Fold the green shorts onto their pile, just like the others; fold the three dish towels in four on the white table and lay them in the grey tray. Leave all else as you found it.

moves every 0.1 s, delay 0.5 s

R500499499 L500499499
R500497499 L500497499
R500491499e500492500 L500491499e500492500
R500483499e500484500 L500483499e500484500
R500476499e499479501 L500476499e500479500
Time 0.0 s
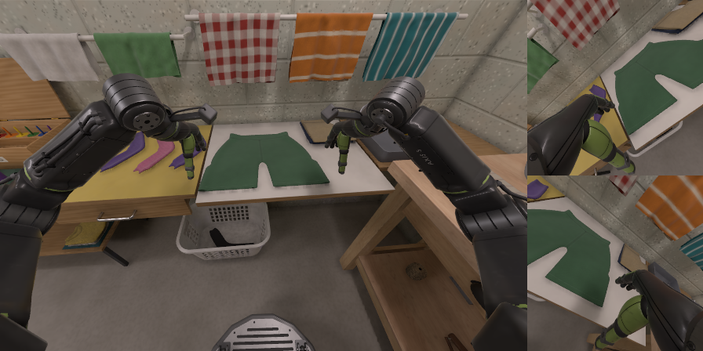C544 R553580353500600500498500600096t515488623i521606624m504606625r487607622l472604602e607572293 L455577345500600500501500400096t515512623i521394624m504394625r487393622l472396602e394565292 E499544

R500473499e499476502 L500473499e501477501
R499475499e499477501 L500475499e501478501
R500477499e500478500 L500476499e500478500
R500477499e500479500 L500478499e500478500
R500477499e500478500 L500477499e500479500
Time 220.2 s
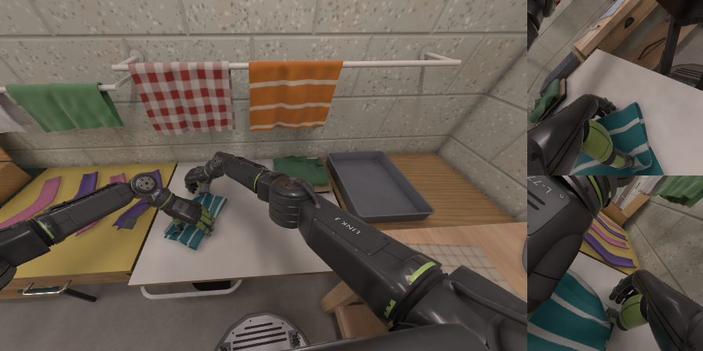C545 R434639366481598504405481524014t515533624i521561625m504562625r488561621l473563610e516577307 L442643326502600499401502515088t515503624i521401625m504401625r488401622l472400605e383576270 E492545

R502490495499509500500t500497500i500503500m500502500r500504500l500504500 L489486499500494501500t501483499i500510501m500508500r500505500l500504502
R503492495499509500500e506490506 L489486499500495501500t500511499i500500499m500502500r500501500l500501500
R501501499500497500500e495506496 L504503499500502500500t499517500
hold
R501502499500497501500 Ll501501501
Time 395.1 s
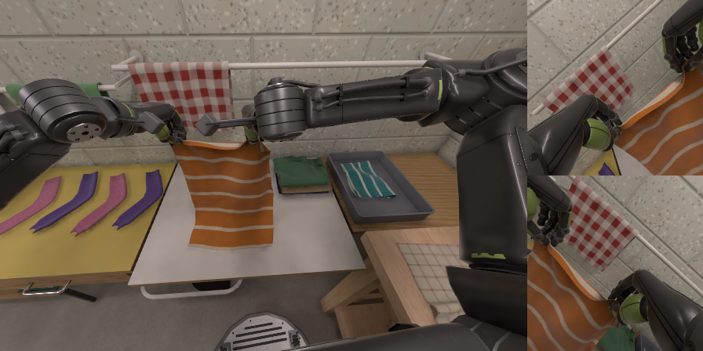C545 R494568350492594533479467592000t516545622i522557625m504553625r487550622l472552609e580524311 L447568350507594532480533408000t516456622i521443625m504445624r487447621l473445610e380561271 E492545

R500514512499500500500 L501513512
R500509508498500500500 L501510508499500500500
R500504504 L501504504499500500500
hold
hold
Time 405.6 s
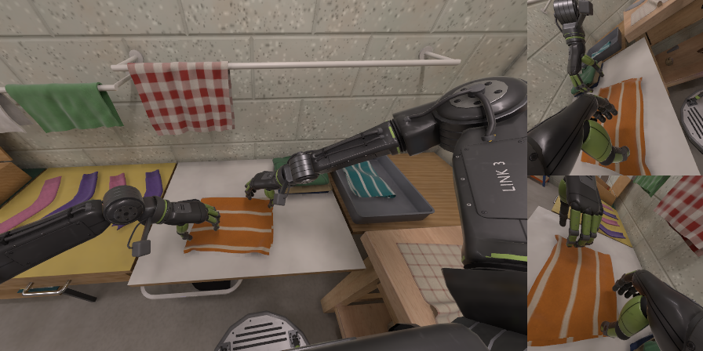C545 R497624344493600502410493544061t515509625i521585625m504585626r487585622l473588610e578530314 L456625315504600502409505459062t515491624i521415625m504415625r487415621l472412610e374573256 E492545

R483504509500490498500 L513502501500510501500
R479507509500487498500 L518505501500513501500
R478512508500487498500 L520510501500514501500
R478515506500488498500 L520514501499514501500
R479517504500489498500 L518517500500512501500
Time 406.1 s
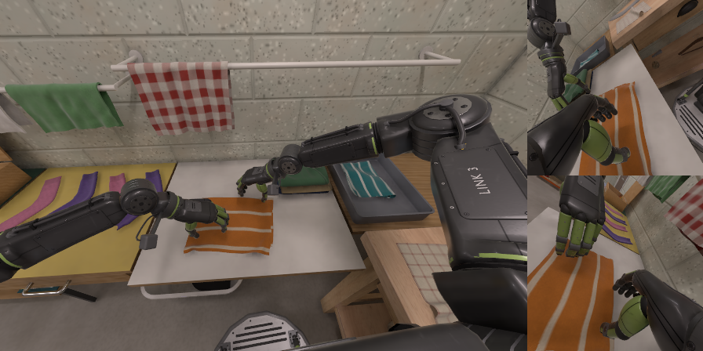C545 R491625349494600502406494532064t515507625i521586625m504586626r487587622l473589609e577541317 L461626315502600501404503472064t515493624i521414625m504414625r487413621l473412610e378575263 E492545

R482515502500491498500 L515515499500509501500
R490508500500495499500 L509508499500505501500
hold
hold
hold
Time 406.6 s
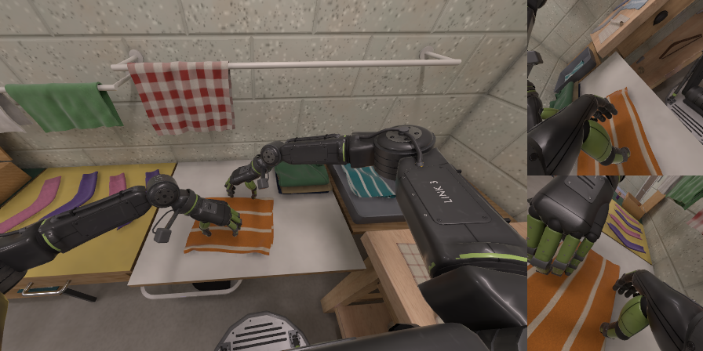C545 R482629353498600500401498514064t515507625i521586625m504586626r487587622l473589609e567556320 L469629316501600500400501492064t515493624i521414625m504414625r487413621l473412610e386579272 E492545

R501503499 L500503499500500499500
R501507499501500501500 L500507500
R500510498 L500509500500500499500
R501510498501500501500 L501510500
R501509498e498505499 L500510499501500499500
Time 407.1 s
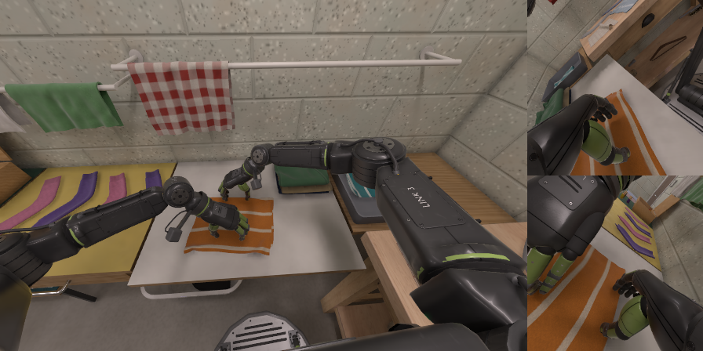C545 R476634354500600499400500503064t515507625i521586625m504586626r487587622l473589609e561562321 L474634316500600500400500504064t515493624i521414625m504414625r487413621l473412610e390581276 E492545

R501507498500500501500e499504499 L500508499
R500504498500500501500 L500504499
hold
hold
L501499500
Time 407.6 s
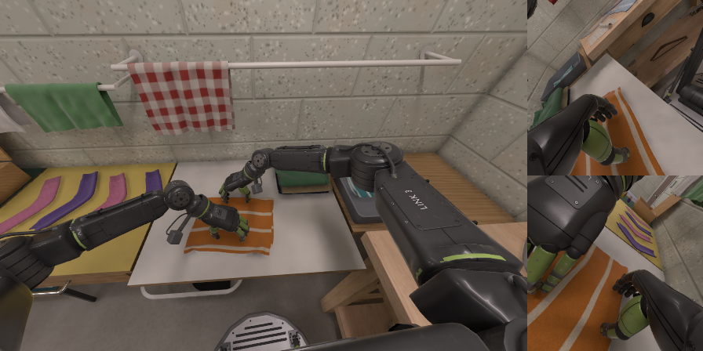C545 R476639354499600500400499503064t515507625i521586625m504586626r487587622l473589609e561565320 L474638316501600500400501504064t515493624i521414625m504414625r487413621l473412610e390583275 E492545

hold
R501499500 L501500499
R501501499 L501501499
R500503499 L501502499
R500503499 L501503499
R501503499r500501500 L500503499
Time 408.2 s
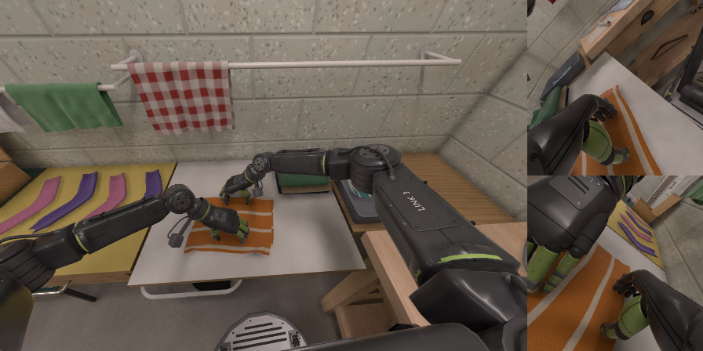C545 R475641354498600500400498503064t515507625i521586625m504586626r487587622l473589609e560566320 L474641317502600501400502504064t515493624i521414625m504414625r487413621l473412610e390585274 E492545

R501503499 L500503499
R501503499 L500503499
R501503499 L501503500
R501504499r501500500 L501504500i500499500
hold
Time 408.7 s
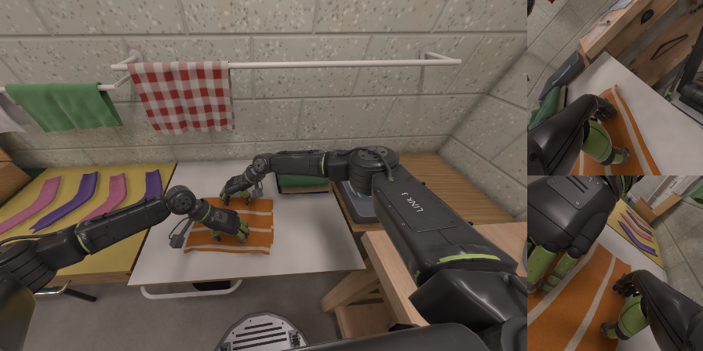C545 R475642354498600500400498503064t515507625i521586625m504586626r487587622l473589609e560567320 L474642316502600501400502504064t515493624i521414625m504414625r487413621l473412610e391585274 E492545

Lm500499500
hold
Rm500501499r499499500 Lt500500501
L500503499
hold
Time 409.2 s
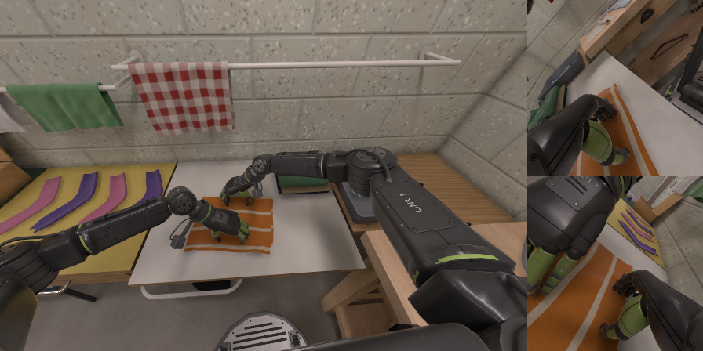C545 R475643355498600501400498503065t515507624i521586625m504586626r488588622l473589609e559568321 L474643317502600501400502504065t515494624i521414625m504414625r487413621l473412610e391586275 E492545

Lt500499500
Rm500500501
R501503498500500499500 Lm500499501
L500503499499500501500i500499501
R502503499500500499500
R502503499i500501500
L500503499i499498500m499499500
R502504498
